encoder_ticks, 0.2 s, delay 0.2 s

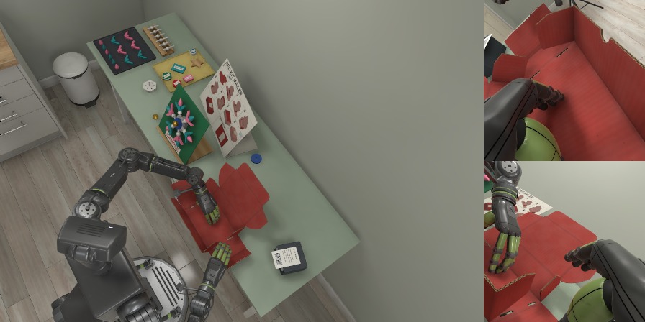R joints -14 45 -7 141 30 -27 13, 397 -142 951, 59 40 -70, 58 40 71, 96, tips 15 -12 123, 21 106 124, 4 106 126, -13 107 122, -28 105 102. L joints 69 38 -77 91 101 -61 -48, 469 75 866, 1 -2 -100, 2 100 -2, 96, tips 15 9 123, 21 -105 125, 4 -106 125, -12 -107 122, -28 -103 103. Torso joints 397. Base. Camera 170 -390 2444, 34 33 -88, 82 -57 10
1890,2565,1963,3651,2391,1740,2192,96,15,-12,123,21,106,124,4,106,126,-13,107,122,-28,105,102,2834,2481,1168,3080,3192,1351,1506,96,15,9,123,21,-105,125,4,-106,125,-12,-107,122,-28,-103,103,397,0,0,2048

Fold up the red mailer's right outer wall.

1736,2431,1965,3594,2265,1924,2122,96,16,-12,124,21,105,124,4,107,126,-13,106,122,-28,105,102,2836,2472,1153,3073,3175,1343,1519,96,15,9,124,21,-106,124,3,-99,127,-12,-106,122,-28,-104,102,397,0,0,2048
